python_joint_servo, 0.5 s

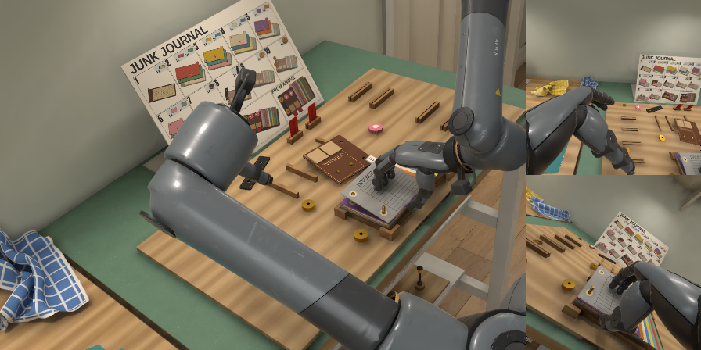R joints 112 23 -100 113 -128 87 -47, 447 78 862, 33 3 -94, 93 -17 32, 51, tips 17 13 123, 27 81 125, 6 81 125, -16 81 121. L joints 30 74 6 77 -84 84 -158, 573 377 1087, -2 -61 -79, -98 -12 12, 96, tips 17 13 122, 29 -106 123, 6 -107 125, -18 -107 121. Torso joints 553. Base. Camera 127 866 1581, 49 -63 -61, -84 -52 -14
right.servo_j([1.955, 0.401, -1.741, 1.971, -2.228, 1.525, -0.826])
right.gripper.move(0.051)
right.move_thumb(0.017, 0.013, 0.123)
right.move_index(0.027, 0.081, 0.125)
right.move_middle(0.006, 0.081, 0.125)
right.move_ring(-0.016, 0.081, 0.121)
left.servo_j([0.530, 1.291, 0.100, 1.348, -1.464, 1.471, -2.754])
left.gripper.move(0.096)
left.move_thumb(0.017, 0.013, 0.122)
left.move_index(0.029, -0.106, 0.123)
left.move_middle(0.006, -0.107, 0.125)
left.move_ring(-0.018, -0.107, 0.121)
torso.move(0.553)
base.move(0.000, 0.000, 0.000)

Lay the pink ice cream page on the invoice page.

right.servo_j([1.925, 0.470, -1.714, 1.950, -2.151, 1.432, -0.915])
right.gripper.move(0.052)
right.move_thumb(0.017, 0.012, 0.123)
right.move_index(0.026, 0.081, 0.125)
right.move_ring(-0.015, 0.081, 0.121)
